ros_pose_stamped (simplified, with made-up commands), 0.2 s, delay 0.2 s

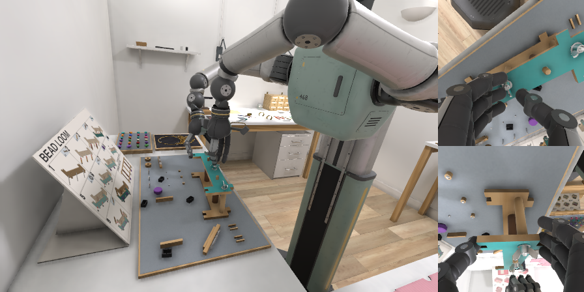R 414 -254 108, 4 58 -82, -100 8 1, 75, tips 0 -49 145, 23 43 147, 0 44 147, -23 46 146. L 422 -111 152, 0 0 -100, 71 70 0, 12, tips 0 16 145, 23 -14 147, 0 -14 146, -23 -14 146. Camera 720 466 456, -43 -82 -37, -90 43 9
right_pose: {position: {x: 0.4141, y: -0.2535, z: 0.1079}, orientation: {x: -0.646, y: 0.700, z: 0.208, w: 0.221}}
right_gripper: {position: 0.0752}
right_thumb: {thumb_x: 0.0000, thumb_y: -0.0491, thumb_z: 0.1446}
right_index: {index_x: 0.0230, index_y: 0.0434, index_z: 0.1467}
right_middle: {middle_x: 0.0000, middle_y: 0.0438, middle_z: 0.1467}
right_ring: {ring_x: -0.0230, ring_y: 0.0460, ring_z: 0.1462}
left_pose: {position: {x: 0.4222, y: -0.1106, z: 0.1522}, orientation: {x: 0.385, y: 0.923, z: 0.001, w: 0.000}}
left_gripper: {position: 0.0118}
left_thumb: {thumb_x: 0.0000, thumb_y: 0.0155, thumb_z: 0.1447}
left_index: {index_x: 0.0230, index_y: -0.0139, index_z: 0.1466}
left_middle: {middle_x: 0.0000, middle_y: -0.0140, middle_z: 0.1462}
left_ring: {ring_x: -0.0230, ring_y: -0.0137, ring_z: 0.1463}

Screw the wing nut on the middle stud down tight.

right_pose: {position: {x: 0.4141, y: -0.2534, z: 0.1073}, orientation: {x: -0.647, y: 0.700, z: 0.207, w: 0.221}}
right_gripper: {position: 0.0723}
right_thumb: {thumb_x: 0.0000, thumb_y: -0.0468, thumb_z: 0.1449}
right_index: {index_x: 0.0230, index_y: 0.0430, index_z: 0.1467}
right_middle: {middle_x: 0.0000, middle_y: 0.0429, middle_z: 0.1465}
right_ring: {ring_x: -0.0230, ring_y: 0.0433, ring_z: 0.1462}
left_pose: {position: {x: 0.4210, y: -0.1204, z: 0.1512}, orientation: {x: 0.253, y: 0.967, z: 0.001, w: 0.002}}
left_gripper: {position: 0.0116}
left_thumb: {thumb_x: 0.0000, thumb_y: 0.0157, thumb_z: 0.1443}
left_index: {index_x: 0.0230, index_y: -0.0140, index_z: 0.1466}
left_middle: {middle_x: 0.0000, middle_y: -0.0136, middle_z: 0.1461}
left_ring: {ring_x: -0.0230, ring_y: -0.0138, ring_z: 0.1462}
